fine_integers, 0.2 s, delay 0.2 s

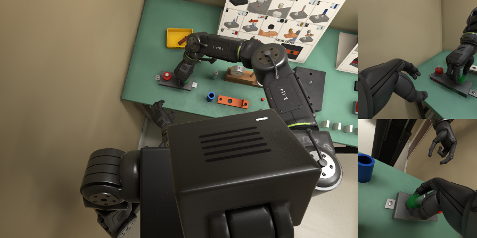R 434 26 52, 1 -2 -100, -79 61 -2, 28, tips 12 20 104, 20 60 105, 5 60 105, -8 34 54, -18 33 48. L 298 104 118, 55 -18 -82, -60 -76 -23, 39, tips 12 -13 104, 20 -66 105, 5 -65 105, -9 -34 56, -18 -33 50. Base. Camera 119 62 1004, 15 0 -99, -2 -100 0
43353,2580,5176,13785,-28223,290,2763,1166,1977,10394,1965,5996,10503,509,6003,10453,-803,3407,5362,-1781,3282,4800,29802,10363,11773,-27685,10674,-9389,3943,1245,-1338,10437,1959,-6565,10509,546,-6517,10480,-867,-3404,5561,-1812,-3295,5012,0,0,0

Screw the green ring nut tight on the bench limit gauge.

43275,2647,5320,416,-31425,58,1230,1550,4592,9518,1812,4620,10198,451,4663,10055,-802,3405,5087,-1730,3297,4489,29764,10295,11788,-27677,10669,-9384,3957,1255,-1269,10432,1956,-6568,10507,543,-6518,10477,-869,-3404,5561,-1742,-3303,4947,-9,-4,0
